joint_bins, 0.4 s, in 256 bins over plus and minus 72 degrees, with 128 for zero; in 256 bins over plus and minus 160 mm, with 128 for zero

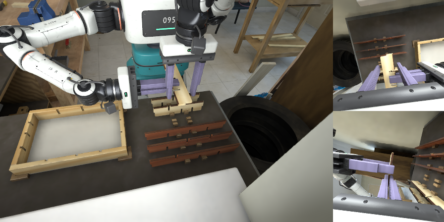R joints 88 66 -101 114 6 39 -16, 414 -51 209, 5 100 -2, 1 -2 -100, 5. L joints 137 -6 -125 67 -32 82 51, 456 -43 212, 0 0 -100, -4 -100 0, 63. Torso joints 255. Base. Camera 823 -205 576, -63 21 -75, 26 96 5

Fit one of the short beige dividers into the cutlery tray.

129 128 128 128 127 128 129 0 131 129 132 119 129 141 121 125 128 128 128 128
